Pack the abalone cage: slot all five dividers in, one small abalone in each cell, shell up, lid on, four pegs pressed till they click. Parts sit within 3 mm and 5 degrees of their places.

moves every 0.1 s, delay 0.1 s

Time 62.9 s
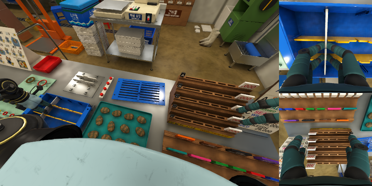C558 R591564268500600500404500526112t519434631i519566631m481566631r481434631e626545209 L361632308501600499597499475000t519508630i519493631m481493631r481507631e377540242

L500507498
hold
L500503498
hold
hold
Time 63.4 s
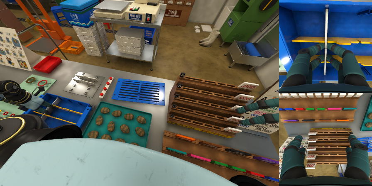C558 R591564268500600500404500526112t519434631i519566631m481566631r481434631e626545210 L361634308500600500597499475000t519508630i519493631m481493631r481507631e377540243

L500500499
hold
hold
hold
L500500499
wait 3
Lt500492497i500515492m500516492r500485493
Lt500497499i500506498m500506498r500494498
Lt500501500i500499500m500499500r500501500
Lt500503500i500497500m500497500r500503500
Lt500504500i500496500m500496500r500504500
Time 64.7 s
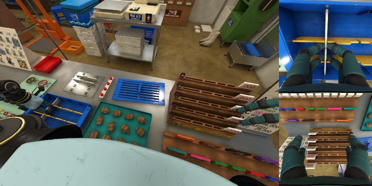C558 R591564268500600500404500526112t519434631i519566631m481566631r481434631e626545210 L361633308501600500597499475001t519509630i519492632m481491631r481509631e377540243

hold
Lt500501500i500496500m500497500r500503500
Lt500501501
L500499499m500498500r500502500
L500494499
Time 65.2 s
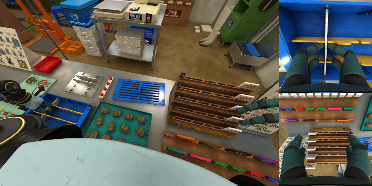C558 R591564268500600500404500526112t519434631i519566631m481566631r481434631e626545210 L361633308501600499597499475010t519513631i519487631m481487631r481513631e377540243

L500486498t500501500
L501472499
L502460502501499500500t500502500i500498500m500499500r500501500
L508462513500490500500
L516471525500479500500r500501500
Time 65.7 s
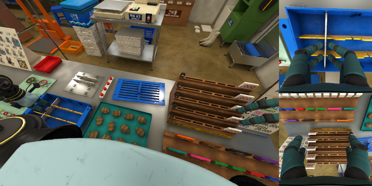C558 R591564268500600500404500526112t519434631i519566631m481566631r481434631e626545210 L362622309500600500597500478013t519515631i519485631m481486631r481514631e378538240

L523484538500469500500e495506527
L528494545500464500500e494511537
L530499548500462500500e495514543
L531501549500461500500e497516545
L531501549501461500500
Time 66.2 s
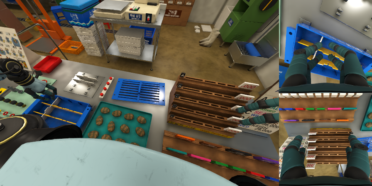C558 R591564268500600500404500526112t519434631i519566631m481566631r481434631e626545210 L373618327500600499597500526014t519515631i519485631m481485631r481515631e376541253

L531501549501461500500
L531501549501461500500
L532501549501461500500
L531501549500461501500
L531501549500462501500
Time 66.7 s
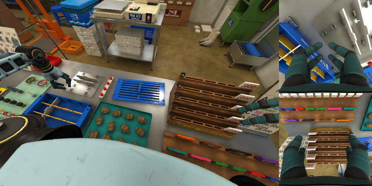C558 R591564268500600500404500526112t519434631i519566631m481566631r481434631e626545210 L385619347501600500568500573014t519515631i519485631m481485631r481515631e379548272

L529501545501464501500
L526501540501468501500e520515544
L521500531501475500500
L515500522501481501500
L509500513
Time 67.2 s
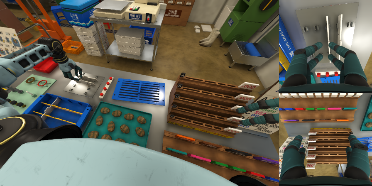C558 R591564268500600500404500526112t519434631i519566631m481566631r481434631e626545209 L396619363500600499532500595014t519515631i519485631m481485631r481515631e385555287

hold
L501500501501498500500
hold
hold
hold
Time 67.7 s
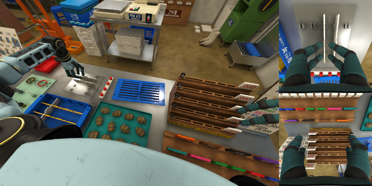C558 R591564268500600500404500526112t519434631i519566631m481566631r481434631e626545209 L397620365500600500527500596014t519515631i519485631m481485631r481515631e386555288

hold
L500509498
L500518496
L500526495
L500529496
L499528497
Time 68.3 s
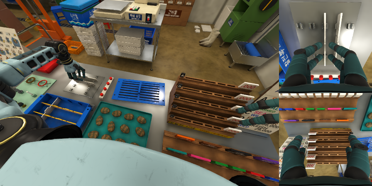C558 R591564268500600500404500526112t519434631i519566631m481566631r481434631e626545209 L396627364500600500527500596014t519515631i519485631m481485631r481515631e386557289

L500523498
L500515498
Lt500494500i500506500m500505500r500494500
hold
Lt500494500i500506500m500505500r500494500
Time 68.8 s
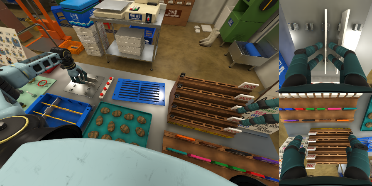C558 R591564268500600500404500526112t519434631i519566631m481566631r481434631e626545209 L396633364500600500527500596007t519511631i519488632m481488631r481511631e387558289

Lt500494500i500506500m500505500r500494500
L500499499t500494500i500506500m500505500r500494500
L500492499t500498499i500503499m500502499r500498499
L500482498t500495497i500510495m500509496r500491496
L500467497t500490494i500517490m500516491r500484491
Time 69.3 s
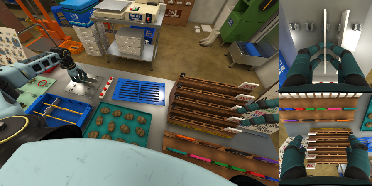C558 R591564268500600500404500526112t519434631i519566631m481566631r481434631e626545209 L396632364500600500527500596001t519508632i519491632m481491632r481508632e387558289

L499458493500502500500t500487493i500521488m500520489r500480489
L496462481499511500500i500519490m500519490
L492474468498523499500i500519490r500482490
L489487457498532499500
L487495450498537499500
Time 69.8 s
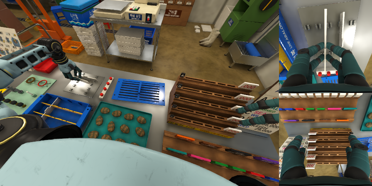C558 R591564268500600500404500526112t519434631i519566631m481566631r481434631e626545209 L395618358500600500541500591000t519507631i519492631m481492631r481507631e383553283

L486499446497539499500
L486501445497540498500
L486502445497540498500e492484460
L486502445497540498500e494487458
L486502445497539499500
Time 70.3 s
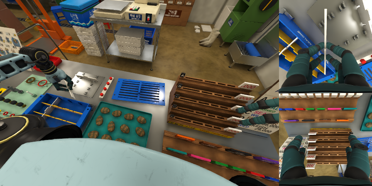C558 R591564268500600500404500526112t519434631i519566631m481566631r481434631e626545210 L388618334500600497586502551000t519507631i519492631m481492631r481507631e377544262

L486502444497539498500
L486502444497539498500
L487501445497539498500
L488501450498536499500
L489501455498532499500
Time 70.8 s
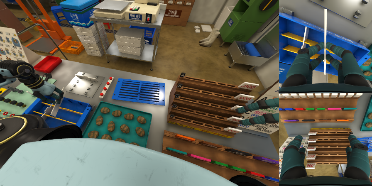C558 R591564268500600500404500526112t519434631i519566631m481566631r481434631e626545210 L382618313499600494600501499000t519507630i519492631m481492631r481507631e378537243

L491501465498525499500
L493501474498519499500e504498484
L496501485e502500492
L498501492
hold
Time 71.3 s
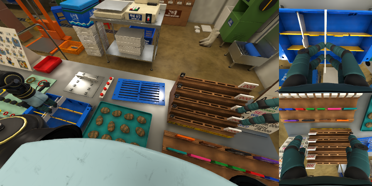C558 R591564268500600500404500526112t519434631i519566631m481566631r481434631e626545210 L380619303498600493597500474000t519507630i519492631m481492631r481507631e380534235

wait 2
L500501499
L501503499500501501500
L501506499500501502500
L502507500501501502500
L502507501501500502500
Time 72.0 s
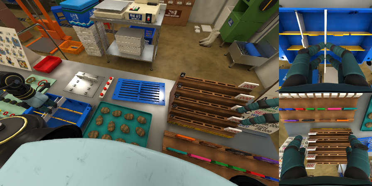C558 R591564268500600500404500526112t519434631i519566631m481566631r481434631e626545210 L380620303497600493596501473000t519507630i519492631m481492631r481507631e380534236

L502506502
L501505501502500500500
L500504500503500500500
L500503498504500499500
L500503498505500499500
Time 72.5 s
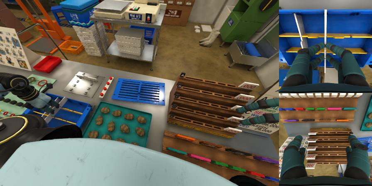C558 R591564268500600500404500526112t519434631i519566631m481566631r481434631e626545210 L380622303496600495596503473000t519507630i519492631m481492631r481507631e380534236

L499503498505500499500
L499504498504500499500
L499505498
L500506498
L500507497
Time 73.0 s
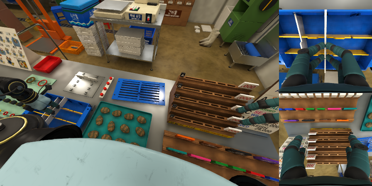C558 R591564268500600500404500526112t519434631i519566631m481566631r481434631e626545210 L380624303497600500596503473000t519507630i519492631m481492631r481507631e380534234

L500508497
L500508498
L500508499t500489495m500519490r500482490
L500507499
L500507499
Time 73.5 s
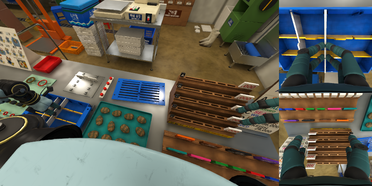C558 R591564268500600500404500526112t519434631i519566631m481566631r481434631e626545210 L380627303497600500596503473000t519507630i519492631m481492631r481507631e380534235

L500507499
L500508499
L500508499
L500507499
L500507499
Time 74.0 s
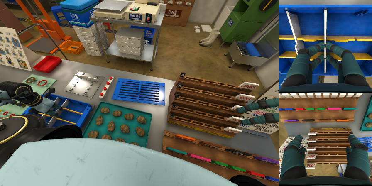C558 R591564268500600500404500526112t519434631i519566631m481566631r481434631e626545210 L380630303497600500596503473000t519507631i519492631m481492631r481507631e379535237

L500507498
L500508498
L500508499e497507504
L500508499e497506504
hold
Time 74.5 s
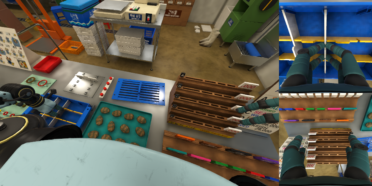C558 R591564268500600500404500526112t519434631i519566631m481566631r481434631e626545210 L380632303497600501596503473000t519507630i519492631m481492631r481507631e378536237

L499500499
hold
hold
hold
L500501499
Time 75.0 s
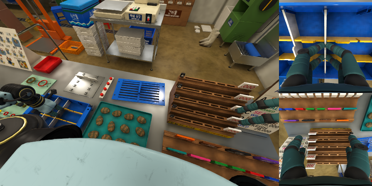C558 R591565268500600500404500526112t519434631i519566631m481566631r481434631e626545210 L380632303497600500596503473000t519507631i519492631m481492631r481507631e379537237

hold
L500502499
L500504499
L500507499501501500500
L500508499
L499509499
L499501499
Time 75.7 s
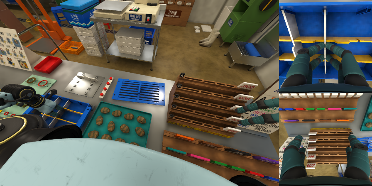C558 R591565268500600500404500526112t519434631i519566631m481566631r481434631e625545210 L380633303496600501596504473000t519506630i519492631m481492630r481507630e378537238

hold
hold
hold
L500501499500500500500
hold
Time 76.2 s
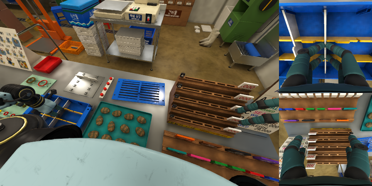C558 R591565268500600500404500526112t519434631i519566631m481566631r481434631e626545210 L380633303497600501596503472000t519507630i519492631m481492630r481507630e379536237

L500497499
L500489499
L500477499
L500466499499500500500
L500464499497500500500
L500473500494499501500
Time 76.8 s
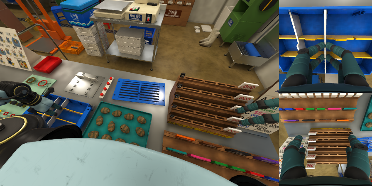C558 R591565268500600500404500526112t519434631i519566631m481566631r481434631e626545210 L380625303497600501596503473000t519507631i519492631m481492631r481507631e380534233

L500485500492499501500
hold
hold
hold
hold
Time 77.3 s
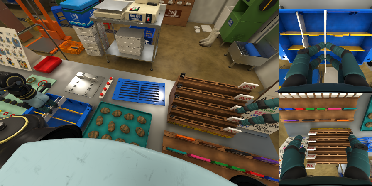C558 R591565268500600500404500526112t519434631i519566631m481566631r481434631e626545209 L380619303496600493596502473000t519507631i519492631m481492631r481507631e380533236

hold
L500502499499500499500
L500503499498500497500
L500505501
L501505502e496508508
L500505502501501499500
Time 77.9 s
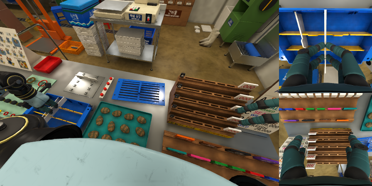C558 R591565268500600500404500526112t519434631i519566631m481566631r481434631e626545209 L380620303498600491596499473000t519507631i519492631m481492631r481507631e379534237

L500504500503501499500
L500503498504500499500
L500503497505500499500
L500503497505500499500t500488494
L499504497504500499500
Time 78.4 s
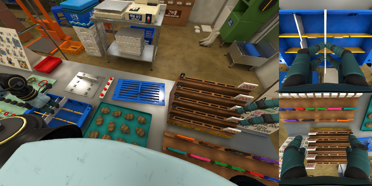C558 R591565268500600500404500526112t519434631i519566631m481566631r481434631e626545209 L380622303499600496596499473000t519507631i519492631m481492631r481507631e380535235

L499505497503500499500
L499506498
L500507498
L500508498
L500508498
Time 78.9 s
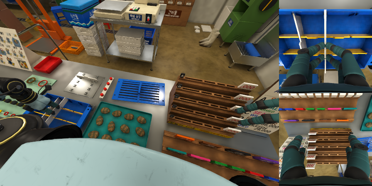C558 R591565268500600500404500526112t519434631i519566631m481566631r481434631e626545209 L380624303501600499596499473000t519507630i519492631m481492631r481507631e380535234

L500507498
L500507498
L500507498
L500508499
L500508499
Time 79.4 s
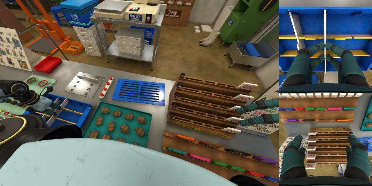C558 R591565268500600500404500526112t519434631i519566631m481566631r481434631e626545209 L380627303501600499596499473000t519506630i519492631m481492631r481507631e379536235

L500508499
L500507498
L500507498
L500507498
L500508499
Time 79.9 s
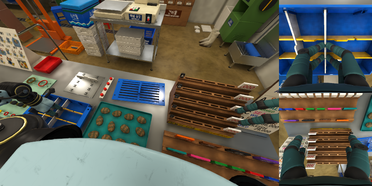C558 R591565268500600500404500526112t519434631i519566631m481566631r481434631e626545209 L380631303501600499596499473000t519506630i519492631m481492631r481507631e379536237

L500508499
L500508499
L500506498
hold
hold
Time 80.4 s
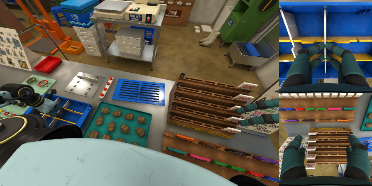C558 R591565268500600500404500526112t519434631i519566631m481566631r481434631e626545210 L380633303500600499596499473000t519506630i519492631m481492631r481507631e378537238

hold
L499501499500500500500
hold
hold
hold
L500500499
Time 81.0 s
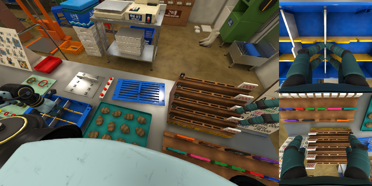C558 R591565268500600500404500526112t519434631i519566631m481566631r481434631e626545209 L380633303500600499596499473000t519506630i519492631m481492631r481507631e378537238

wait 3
Lt500490495i500516492m500516492r500484492
Lt500496498i500507497m500507497r500493497
Lt500501500i500499500m500499500r500501500
Lt500503500i500497500m500497500r500503500
Lt500504500i500496500m500496500r500504500
Lt500504500i500496500m500496500r500504500
hold
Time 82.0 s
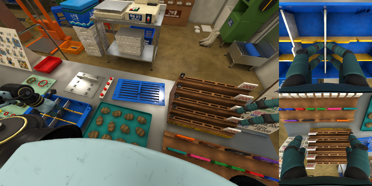C558 R591565268500600500404500526112t519434631i519566631m481566631r481434631e626545209 L380633303500600499596499473005t519510631i519489631m481489631r481510631e379536238

Lt500502500r500502500
Lt500502500r500502500
L500495499
L500488499
L501474501
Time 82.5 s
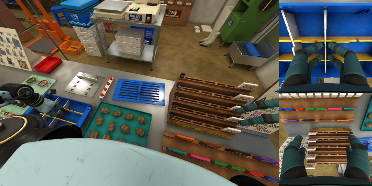C558 R591565268500600500404500526112t519434631i519566631m481566631r481434631e626545209 L380631303500600499596499473011t519514631i519486631m481487631r481514631e379536237

L502462505500499499500t500501500i500499499m500498500r500501500
L505464518500490499500
L508474533500478500500i500499500m500499500r500501500e493508524
L512487548500468500500e489516542
L514496556500463500500e489521553
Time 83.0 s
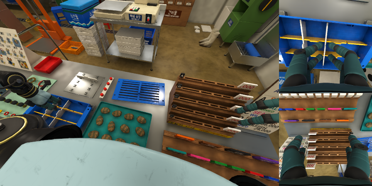C558 R591565268500600500404500526112t519434631i519566631m481566631r481434631e626545210 L382620310501600499599499487013t519515631i519485631m481485631r481515631e379535238

L515500560500461500500
L516501561500461501500
L516501561501461501500
L517501562501461501500
L516501562501460501500
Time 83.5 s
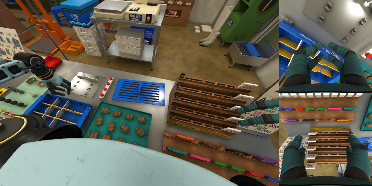C558 R591565268500600500404500526112t519434631i519566631m481566631r481434631e626545209 L388620337501600499589500546013t519515631i519485631m481485631r481515631e377545264

L516501562501460501500
L516502561501461501500
L516502560501461501500
L515501556501464501500
L514501551501467502500
